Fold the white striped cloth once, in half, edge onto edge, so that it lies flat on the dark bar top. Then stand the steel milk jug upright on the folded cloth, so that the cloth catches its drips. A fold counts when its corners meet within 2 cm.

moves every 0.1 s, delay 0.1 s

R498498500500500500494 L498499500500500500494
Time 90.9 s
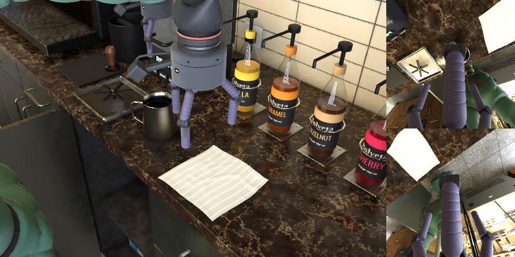C535 R500594388500600500564500423102e424525345 L476606496500600500564500424102e391540474

R499504503500498500500 L499503494500498500500
R499514506500495500483 L499509483500496500484
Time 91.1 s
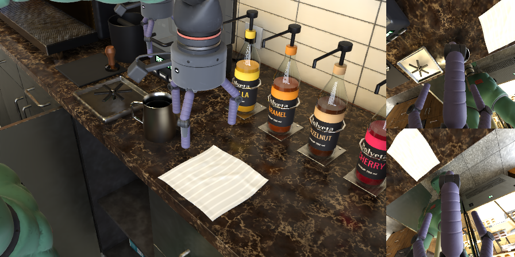C535 R500594388500600500564500423102e424525345 L476606496500600500564500424102e391540474

R500527511500491500500 L501518469500492500500
R502537515500488500472 L502526457500489500474
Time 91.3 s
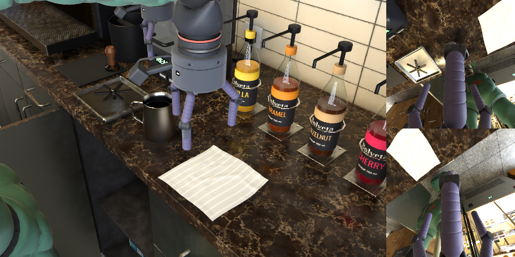C535 R500595389500600500566500425102e424525345 L476607495500600500566500425102e391540474

R502544518500486500500 L502531450500487500500
R503548520500485499486 L502534446500486499464
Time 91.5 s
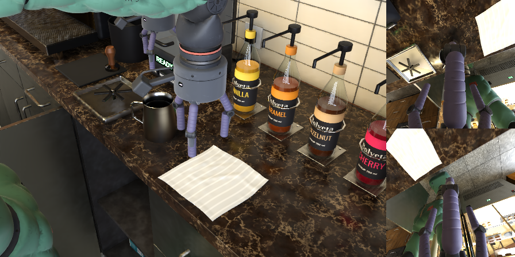C535 R501601391499600500570500429077e426525346 L477611489500600500570500428102e391539472

R502550520500485499500 L502536445500486499500
R502550520500485499487 L502537445500485499460
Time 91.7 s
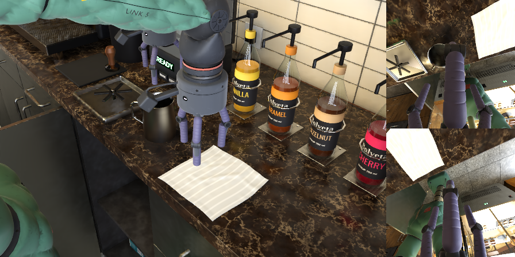C535 R502611394499600500577500436063e429526348 L478618478500600500576500435101e392539469

R502550520500485499500 L502537445500486500460
R502551519500485500489 L503538445499486500466
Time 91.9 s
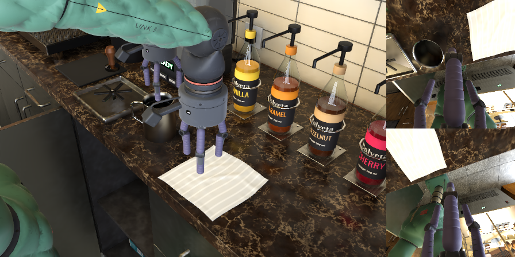C535 R502619398500600499582500443053e433528351 L478624469500600501581500442072e393539466

R502551519501486500500 L503539446499486500500
R503551518501486500491 L503540447499486499491
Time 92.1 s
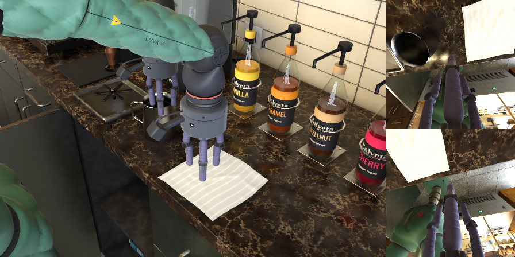C535 R503627401500600499586500450045e437530353 L479630461500600501585501448048e396540463

R502551517501487499500 L502542448500486499500
R502551516500487499495 L501544449500487499494
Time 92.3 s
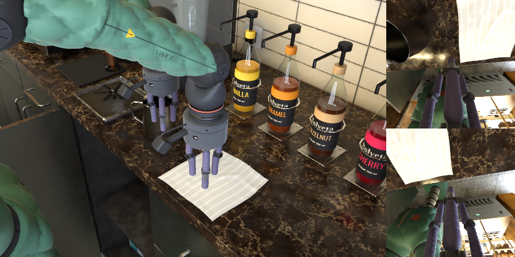C535 R504633403499600500589501455038e441532356 L480635454500600500588500453040e398541460

R501548514500489499500 L501543455500488499500
R501544512500491499500 L501541461499490500500
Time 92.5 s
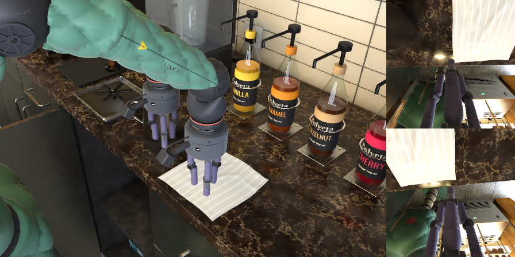C535 R504644406500600500593500463033e446534359 L480644444500600501592500462034e402543456

R500537509500494499500 L501535472499493500500
R499529505501496499500 L500529481499495500500
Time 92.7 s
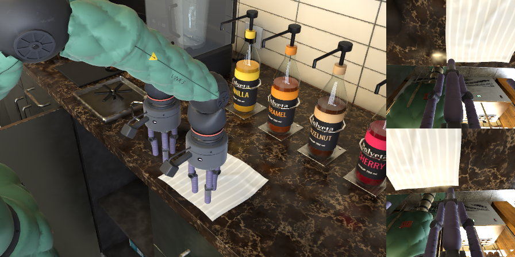C535 R505651408500600500595500467033e450537362 L481651438500600501594500467034e405546453

R498518503 L499520490
R498509501
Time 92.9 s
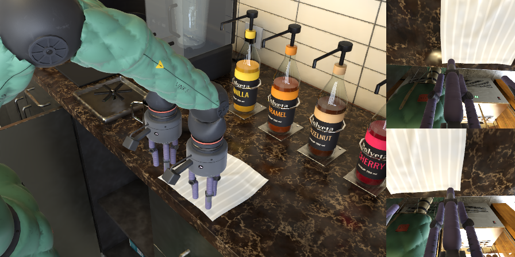C535 R505656409500600500595500469033e452540364 L481656435499600500595501469034e407548451

hold
hold
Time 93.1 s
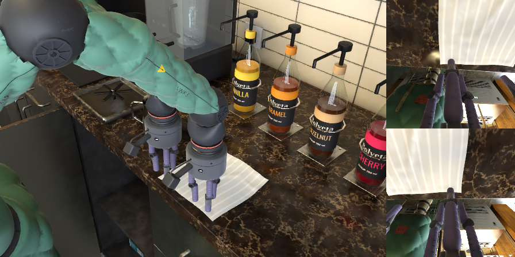C535 R505658409500600500595500470033e453540364 L481658435500600500595500470034e408549450

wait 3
R498497500 L498498500
L497497500
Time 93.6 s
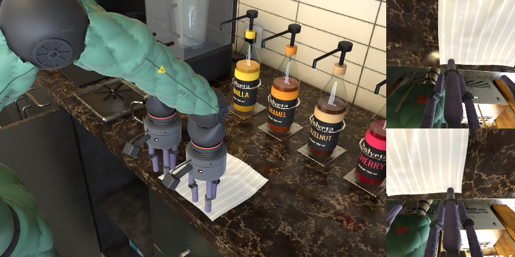C535 R505658409500600500595500470033e453541364 L481658435500600500595500470034e409549450

R497497500
hold
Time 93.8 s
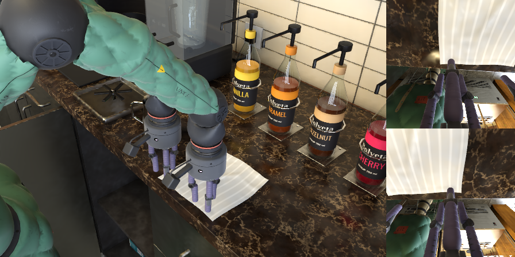C535 R505658409500600500595500470033e453540364 L481658435500600500595500470034e408549450

hold
hold
R499507501 L499507501
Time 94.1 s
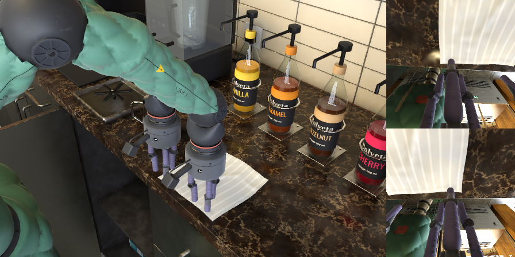C535 R505658409500600500595500470033e453540364 L481658435500600500595500470034e408549450

R500515502 L500515501
R500519502 L500519501
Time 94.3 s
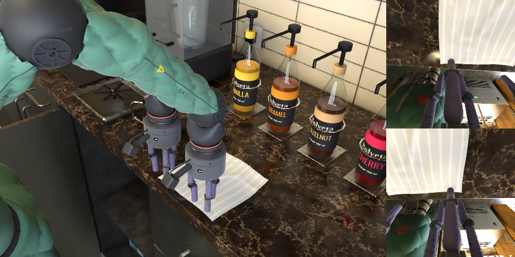C535 R505658409500600500595500470033e453540364 L481658435500600500595500470034e408549450

R500518501 L500518501
R499513500 L499514501
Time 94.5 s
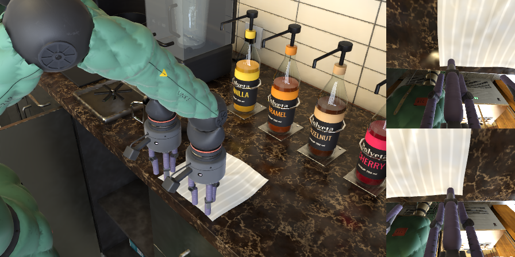C535 R505661409500600500595500470033e455542365 L481661435500600500595500470034e410551450

R499508500 L498509501
hold
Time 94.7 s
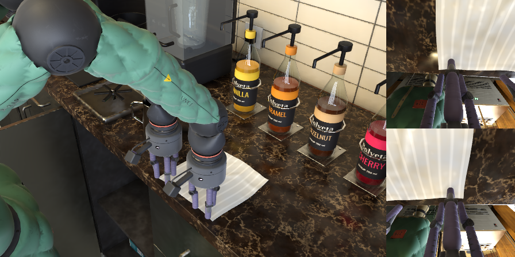C535 R505664409500600500595500470033e456543366 L481664435500600500595500470034e411552450

hold
L498500500
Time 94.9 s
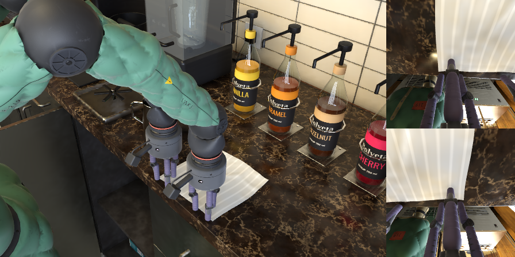C535 R505665409500600500595500470033e457544366 L481665435500600500595500470034e411553451

R498499500
hold
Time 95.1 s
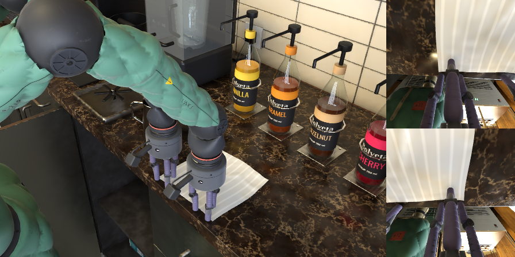C535 R505665409500600500595500470033e457544366 L481665435500600500595500470034e411553451

hold
R500498502499500500488 L500498502500500500487
R503498504499500500477 L502498504500500500477
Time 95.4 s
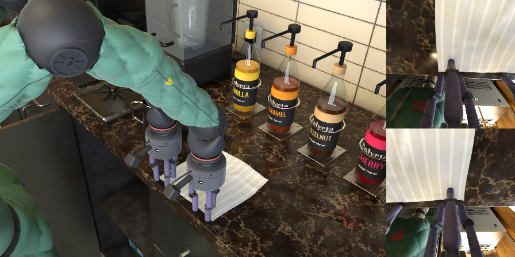C535 R505666409500600500595500470033e457544366 L481666435500600500595500470034e411553451

R504498506 L504499505
R505499506500500500467 L505500506500500499466
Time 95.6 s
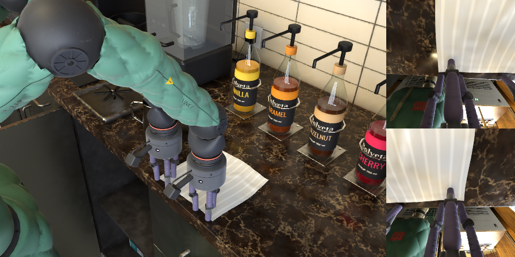C535 R505665410500600500595500470033e457544367 L481666435500600500595500470034e412553451

R504499505 L505500505
R504500505 L504499505
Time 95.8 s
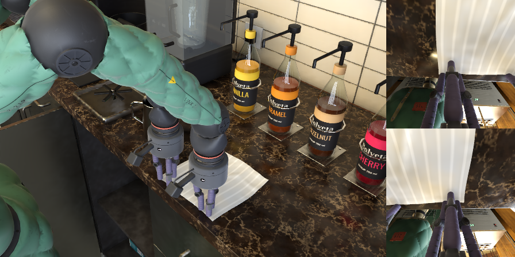C535 R506666410500600500595500470015e458545367 L482666436500600500595500470027e412554451

hold
R501499502 L500499502
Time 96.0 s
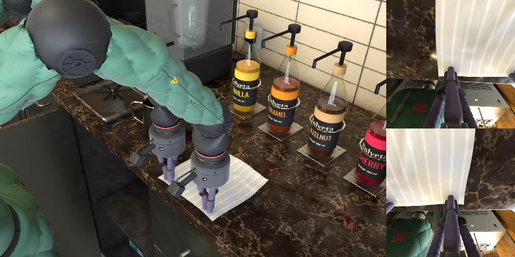C535 R507666411500600500595500470002e459545368 L483666437500600500595500470002e412554451

hold
hold
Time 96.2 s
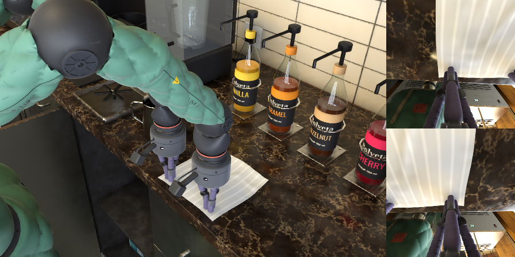C535 R508666412500600500595500470002e459546368 L484666437500600500595500470002e413555452

hold
R498493500 L499494500
R497489499500500500531 L498489500500500500531
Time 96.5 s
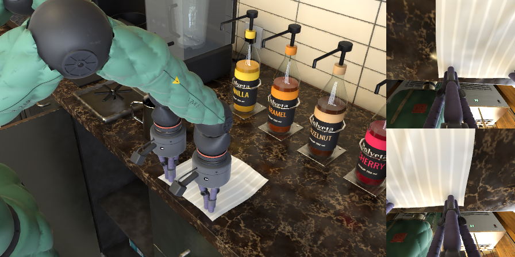C535 R508666412500600500595500470002e459546368 L484666438501600500595499470002e413555452

R493487495 L493486495
R488489491 L488488491
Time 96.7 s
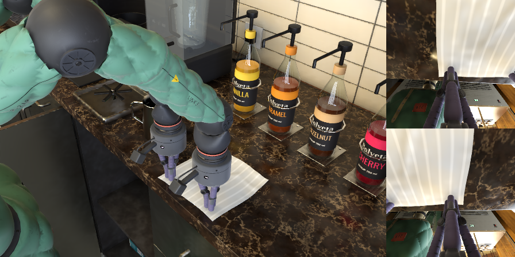C535 R508664412500600500595500470002e459545368 L484665438500600500595500470002e412554452

R488496491 L489496491
R492502494 L492503494
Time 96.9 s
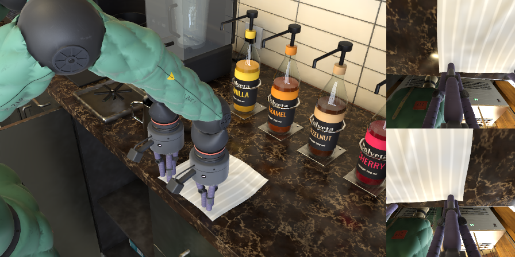C535 R506663410500600500595500470008e457544367 L482663436500600500595500470026e411552451

R496507498 L496508498
R499509500 L498509500
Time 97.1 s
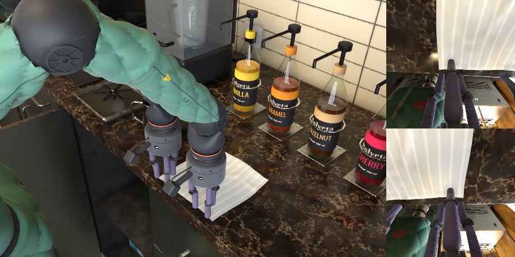C535 R505664409500600500595500470033e456543366 L481664435501600500595499470033e410552451

L499506501
L499502500500500500500
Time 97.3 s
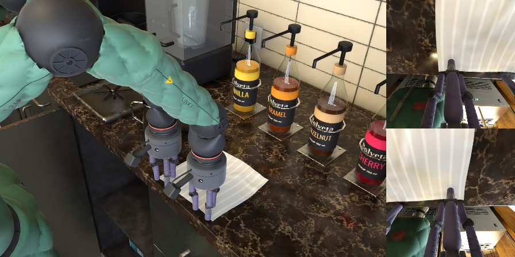C535 R505665409500600500595500470033e457544366 L481666435500600500595500470033e411553451

hold
R498499500
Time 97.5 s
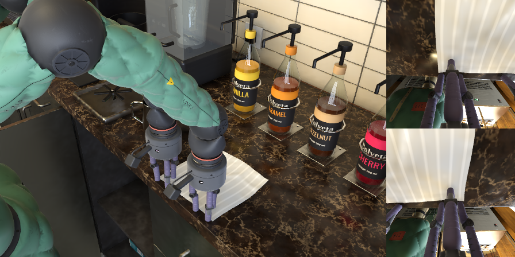C535 R505666409500600500595500470033e457544366 L481666435500600500595500470033e411553451

hold
hold
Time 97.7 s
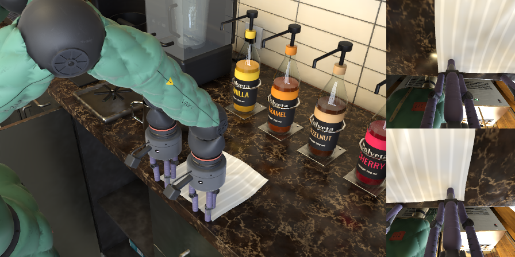C535 R505666409500600500595500470033e457544366 L481666435500600500595500470033e411553451

R498499500 L498500500
R498500500 L498501500
hold
R499500500
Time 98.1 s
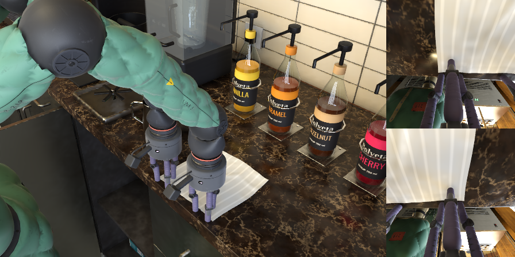C535 R505666409500600500595500470033e457545366 L481666435500600500595500470033e411553450

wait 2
R501500502500500500491 L500501502500500500490
R503500503500500500483 L503501503500500500490
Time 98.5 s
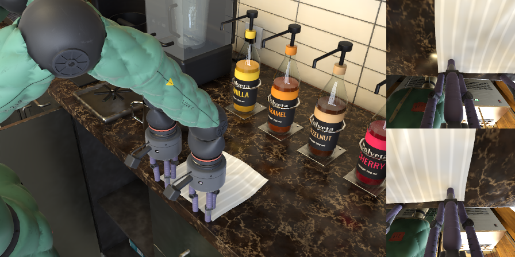C535 R505666409500600500595500470033e458545367 L481666435501600500595500470033e411553450

R504501504 L504501504500500500490
R504501505500500500476 L504501504500500501490
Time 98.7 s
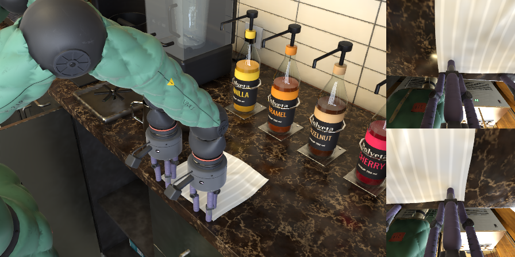C535 R506666410500600500595500470033e458545367 L482666435501600500595499470025e412554451

R504501505 L503501504500500501490
R503501504500500500490 L503501504500500500490
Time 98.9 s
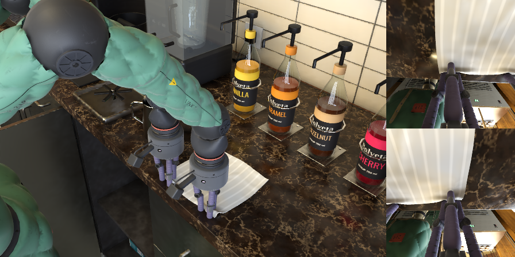C535 R507666410500600500595500470011e458545367 L483666436500600501595500470017e412554451

R503501504500500500495 L502501504499500500493
R502501503 L502501504499500500495
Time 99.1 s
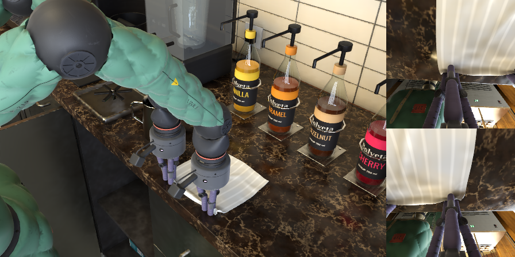C535 R507667411500600500595500470008e459546368 L483666437500600501595500470009e413555451

R501501503 L501501503
R500501502500500500495
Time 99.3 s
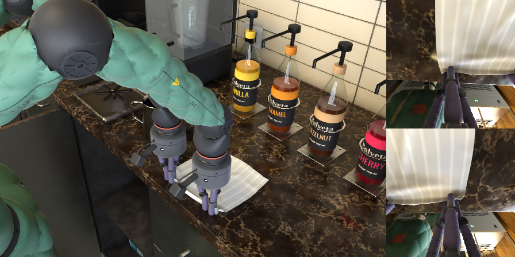C535 R508667411500600500595500470008e459546368 L484667437501600500595499470004e413555451

hold
L498501500500500500490
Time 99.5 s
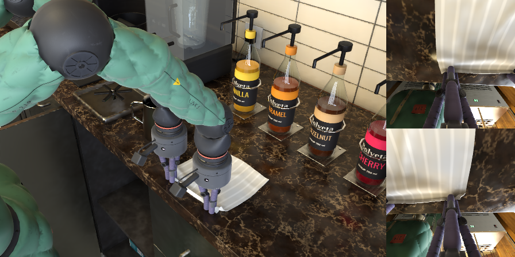C535 R508667412500600500595500470004e460546368 L484667437501600500595499470004e413555452

hold
hold
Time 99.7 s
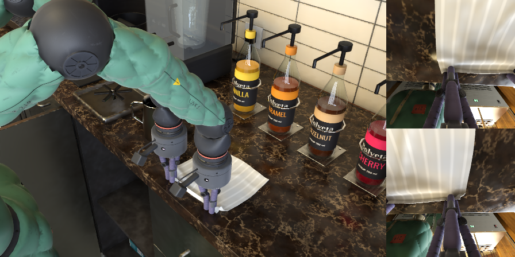C535 R508667412500600500595500470004e460546368 L484667437501600500595499470004e413555452

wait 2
R500494501 L499494502
R502487503 L501487503
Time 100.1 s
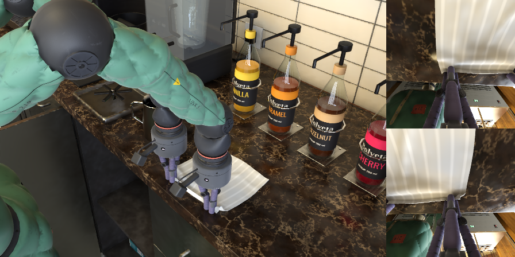C535 R508667412500600500595500470004e460546369 L484667437501600500595499470004e413555452

R505477506 L505477506501500500500
R508470508501500499500 L508470509
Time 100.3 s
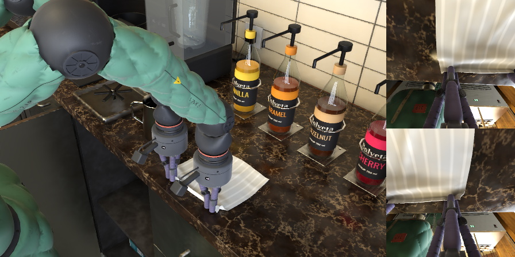C535 R509665412500600500595500470004e459546369 L485665438500600500595500470004e413555452

R509469510 L509469510501500499500
R509473510 L509473510
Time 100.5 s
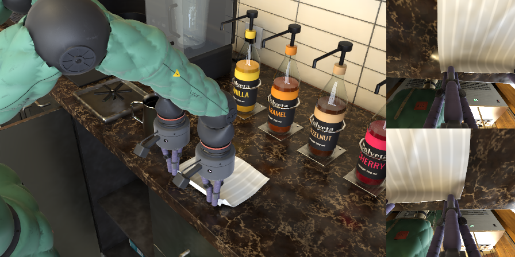C535 R510662413500600500595500470004e458544368 L486662439501600500595500470004e412554452

R506482508 L506482508
R503490504
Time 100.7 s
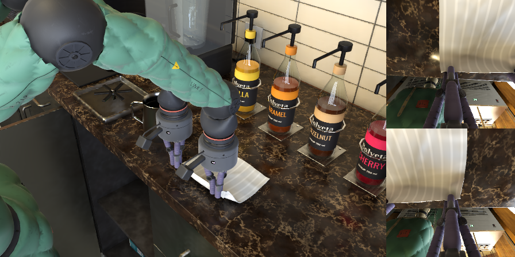C535 R512656415501600501595500470004e458543368 L488656441501600501595499470004e411553452

R501495502500500499500
hold
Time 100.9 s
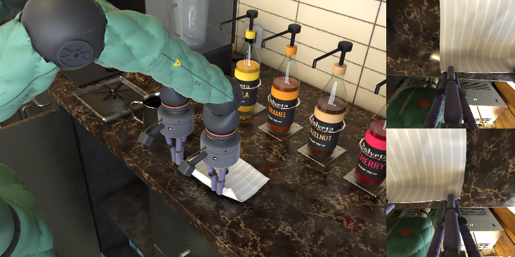C535 R512655416501600501595500470004e458543369 L489655442501600501595499470004e411552453

hold
hold
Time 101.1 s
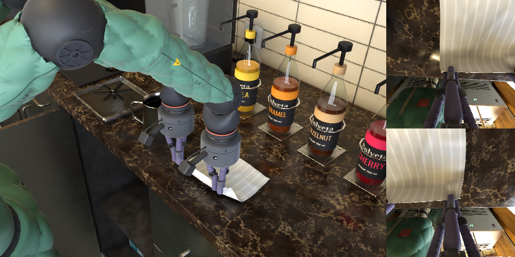C535 R513655416501600501595499470004e457543369 L489655442501600501595499470004e411552453

R505493506501500499500 L505494506501500499500
R512488513 L512489513
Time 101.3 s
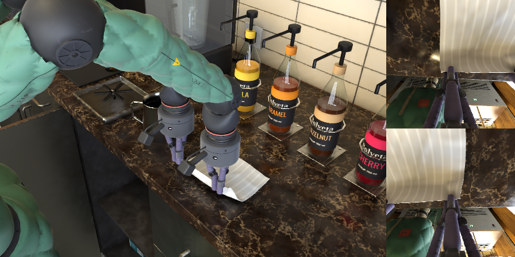C535 R513655416501600501595499470004e457543369 L489655442501600501595499470004e411552453

R520485520502500498500 L521485521502500498500
R525486526502500497500 L526485527503500498500
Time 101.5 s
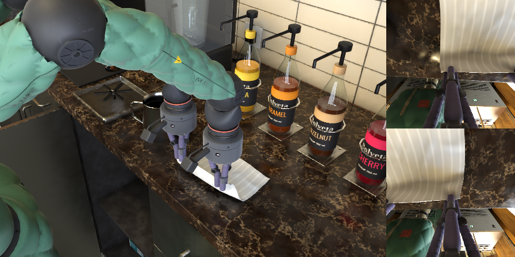C535 R515653418502600502595499470004e458543369 L491653444502600502595499470004e412553453

R529491529503500497500 L529491530503501497500
R530497530503500497500 L531497530503501496500
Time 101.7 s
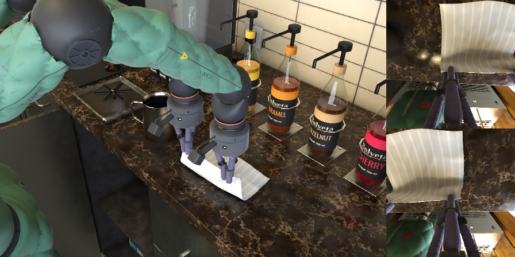C535 R519651422503600503595498470004e459544371 L496651448503600503595498470004e413554454

R529508529503500497500 L529508529503500496500
R527517527503500496500 L527517527503500497500
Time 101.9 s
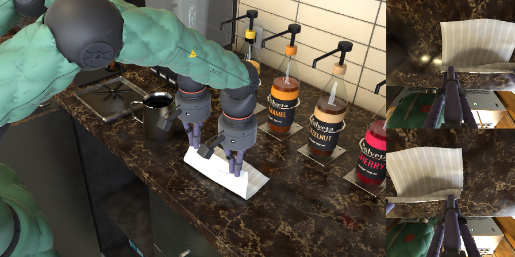C535 R524651427504600504595497469004e462546374 L501651453505600504595497469004e415557455

R522522522 L522523522503500497500
R517524517 L517525518
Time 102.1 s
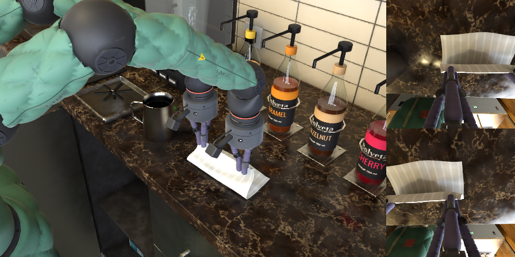C535 R528653430505600505595496469004e465549378 L504653456506600505595496469004e418561456

R512521512 L512522513
R508518509501500499528 L508517509501500499529
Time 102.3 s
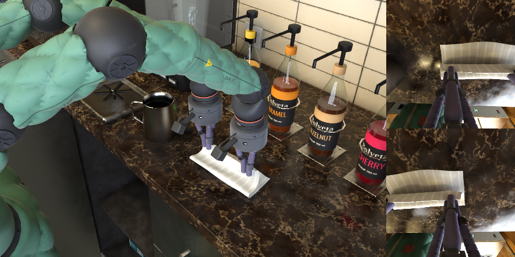C535 R532658434507600506595496469004e468553380 L508658460507600507595495469004e421566457

R504511506 L504511506
hold
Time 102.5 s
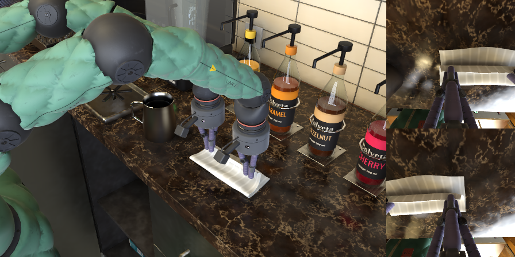C535 R533662435507600507595495469004e470556382 L510661461507599507595495469004e422569457

R499501501500500499500 L499501501500500499500
hold
